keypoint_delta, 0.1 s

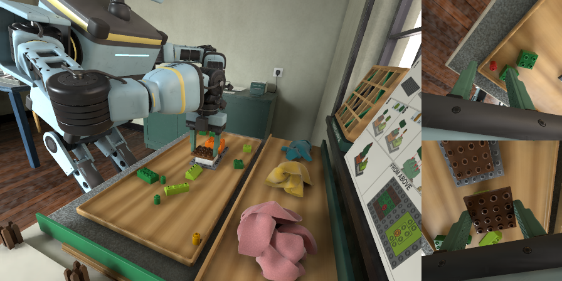R -1 281 588, 0 100 0, 94 0 -34, 63. L 22 279 988, 0 100 0, 8 0 -100, 44. Base. Camera 373, 3 39 92, 100 -7 0

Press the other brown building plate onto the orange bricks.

R509500537510500497492500505 L500500500
